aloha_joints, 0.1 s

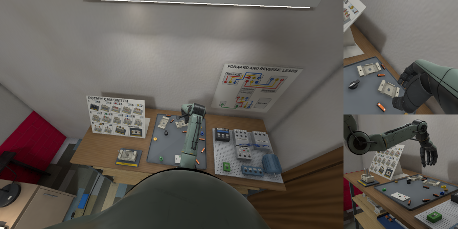R joints 2 19 87 14 -72 -23, 693 44 152, -1 0 -100, 94 35 0, 39, tips 19 27 148, 27 84 150, 5 85 150, -16 86 146. Torso joints 844. Base. Camera 103 16 953, 60 13 -79, 21 -98 0
[0.037, 0.333, 1.523, 0.249, -1.263, -0.396, 0.34, 0.019, 0.027, 0.148, 0.027, 0.084, 0.150, 0.005, 0.085, 0.150, -0.016, 0.086, 0.146, 0.844, 0.000, 0.000, 0.000]

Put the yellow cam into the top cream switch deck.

[0.095, 0.416, 1.391, 0.291, -1.223, -0.475, 0.30, 0.019, 0.028, 0.148, 0.027, 0.085, 0.150, 0.004, 0.085, 0.150, -0.016, 0.086, 0.146, 0.844, 0.000, 0.000, 0.000]
